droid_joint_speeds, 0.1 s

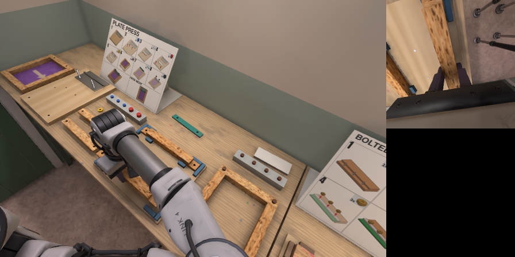R joints 60 106 -81 144 -74 82 -9, 516 71 77, 0 0 -100, -100 -4 0, 29. Torso joints 605. Base. Camera 390 -248 644, 55 39 -74, 65 -76 8

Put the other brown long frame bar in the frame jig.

[-0.04, -0.01, -0.08, 0.01, -0.07, -0.03, 0.04, 1.00, 0.000, 0.000, 0.000, 0.00]
